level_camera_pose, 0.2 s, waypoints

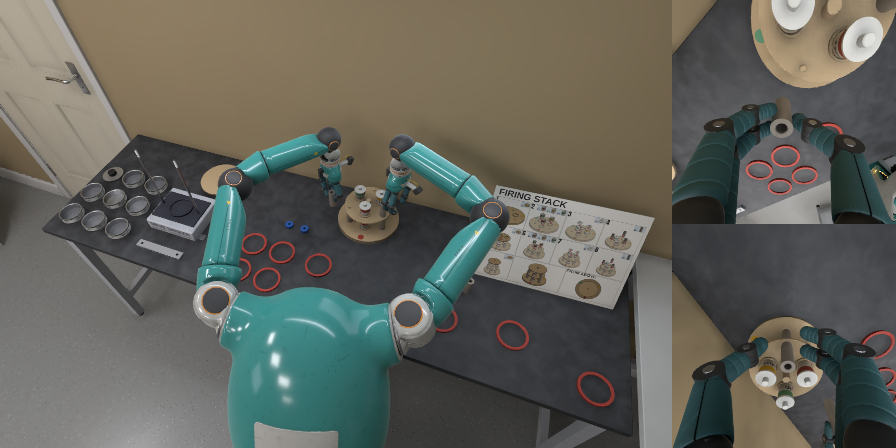R 147 1019 886, 1 100 -1, -70 0 -71, 35, tips 0 -27 146, 12 25 147, -12 26 147. L -60 1040 957, -1 100 -1, 49 0 -87, 15, tips 0 16 145, 12 -15 146, -12 -16 147. Base. Camera 1200, -4 78 62, 100 5 0
R537755471501600499430500429035t500500500i500500500m500500500 L485760489499600499549500413015t500500500i500500500m500500500 B500500500

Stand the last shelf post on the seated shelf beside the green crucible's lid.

R546755462501600498430499429035 L496760490499600499549500413000t500495498i500503499m500505498
